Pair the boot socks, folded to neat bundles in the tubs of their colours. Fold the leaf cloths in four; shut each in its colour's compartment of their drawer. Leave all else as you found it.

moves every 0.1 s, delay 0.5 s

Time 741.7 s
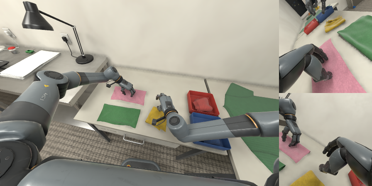C550 R530621331487585551506449586036t516520623i526573625m506573625r487540566e615555271 L477647370500600500402500519041t517482624i526424625m506424625r487460567e418559309 E506550

hold
hold
L499505500m500499500
Li500499500
Lt499500500
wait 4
Li500501500
Lt500499500m500500501
hold
L499506500
hold
hold
Lt500497500i500501500m500502500
L499505499500500501500t501489499i500505500m500506499r500500498
Lt501480496i499510498m500510497r500500497
L499506500t502472492i499514497m500514496r500500497
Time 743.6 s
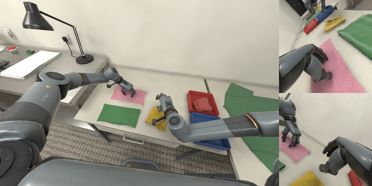C550 R530621331487585551506449586036t516520623i526573625m506573625r487540566e615555272 L477648370500600500402500519041t517482623i526425625m506425625r487460567e418561310 E506550

Lt501482495i499511498m500510497r500500497
L498504500t500497500i500505500m500504500r500500497
Lt499506503i500500501r500500497
Lt499507503m500499502r500500497
Lt500507503i500499502r500500497
Lt500506502m500499501r500499498
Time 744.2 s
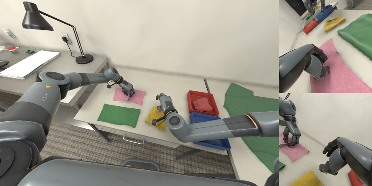C550 R530621331487585551506449586036t516520623i526573625m506573625r487540566e615555272 L477648370500600500402500519006t518459619i525436622m506437621r487460564e418561309 E506550

Lt500506501i500497501m500497501r500499500
L498505500500500500500t499505501i500497501m500497501r500500504
Lt499508501i501494501m500494501r500501506
Lt499508502i501493501r500500506
Lt500509502i501493501m500495501r500500504
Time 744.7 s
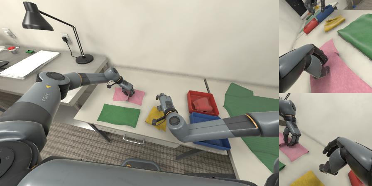C550 R530621331487585551506449586036t516520623i526573625m506573625r487540566e615555272 L477648370500600500402500519010t517464622i525438623m506438623r487460559e418561309 E506550

Lt500509502i501494501m500496501
Li500495501
Lt500508502
Lt500508501
Li500499500
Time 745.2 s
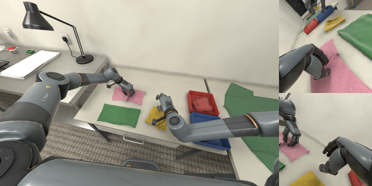C550 R530621331487585551506449586036t516520623i526573625m506573625r487540566e615555272 L477648370501600500402501519020t517470623i525434624m506433624r487459565e418561309 E506550

Lm500501500
Lt500501500i500503500m500503500
Lt500493499i500504500m500504499
Lt501482495i499509498m500508497r500500497
L498505500500500501500t503472491i499513496m500512495
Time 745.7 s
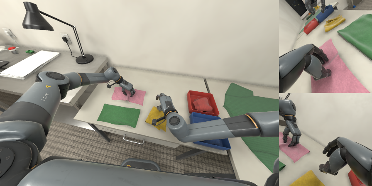C550 R530621331487585551506449586036t516520623i526573625m506573625r487540566e615555272 L477648370500600501402500519029t517475624i526429625m506430625r487460566e418560310 E506550

Lt503476491i499513496m500511496r500500497
Lt502487495r500500497
Lt501492498i500506499m500504500
Lt501496499i500504499m500502500r500500497
Lt500500501i500503500m500501501r500500497
L499504500t500502502i500502501m500500501
